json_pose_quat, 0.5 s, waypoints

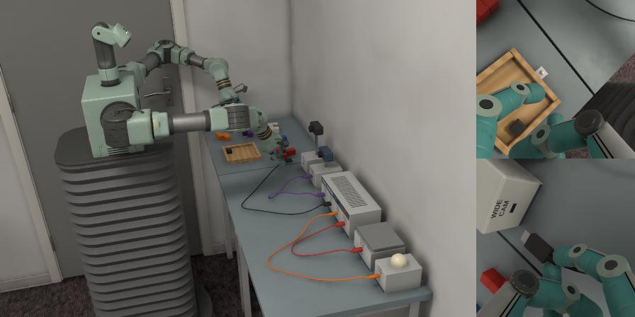R 631 50 67, 46 10 -88, -88 -3 -47, 14, tips 0 28 101, 9 1 144, -8 1 144. L 485 244 180, 16 -49 -86, -17 -87 47, 31, tips 0 -29 102, 18 -10 147, -18 -11 146. Base. Camera 173 -1721 1033, 14 88 -46, 98 -19 -7
{"right": {"position": [0.631, 0.050, 0.067], "rotation": [0.201, -0.703, 0.668, -0.138], "gripper": 0.014, "thumb": [0.000, 0.028, 0.101], "index": [0.009, 0.001, 0.144], "middle": [-0.008, 0.001, 0.144]}, "left": {"position": [0.485, 0.244, 0.180], "rotation": [0.250, 0.961, -0.063, 0.101], "gripper": 0.031, "thumb": [0.000, -0.029, 0.102], "index": [0.018, -0.010, 0.147], "middle": [-0.018, -0.011, 0.146]}, "base": [0.000, 0.000, 0.000]}

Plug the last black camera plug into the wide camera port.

{"right": {"position": [0.658, 0.051, 0.047], "rotation": [0.172, -0.686, 0.686, -0.171], "gripper": 0.011, "index": [-0.006, -0.001, 0.137], "middle": [0.005, -0.002, 0.137]}, "left": {"position": [0.481, 0.338, 0.208], "rotation": [0.241, 0.955, 0.166, 0.041], "index": [0.017, -0.009, 0.147], "middle": [-0.018, -0.010, 0.147]}}
